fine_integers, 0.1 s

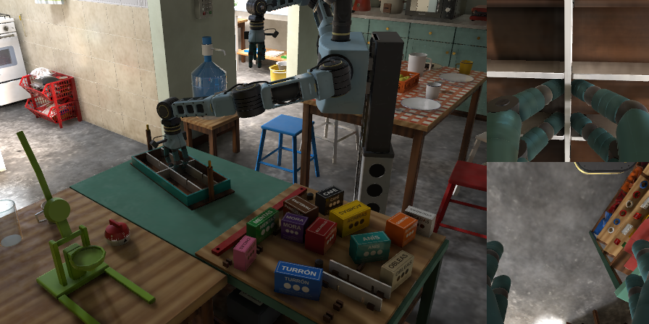R 385 -261 304, 0 0 -100, 0 100 0, 112, tips 19 -66 131, 19 66 131, -19 66 131, -19 -66 131. L 608 240 40, -4 2 -100, 75 -66 -5, 2, tips 18 9 131, 19 -9 131, -19 -9 132, -19 9 131. Base. Camera 123 1623 779, 15 -88 -45, -99 -16 -2
38467,-26143,30444,5,-31398,-28,11170,1858,-6586,13115,1857,6571,13121,-1857,6571,13121,-1857,-6571,13121,60844,24024,3982,-28298,-12689,474,206,1812,907,13070,1857,-919,13101,-1857,-913,13157,-1857,926,13119,0,0,0

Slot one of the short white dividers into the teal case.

38497,-26130,30443,4,-31380,-14,11170,1858,-6583,13117,1857,6567,13123,-1857,6567,13123,-1857,-6567,13123,60814,24092,4901,-28290,-12696,508,1455,1812,1707,13070,1857,-1819,13101,-1857,-1813,13157,-1857,1726,13119,9,-12,-3
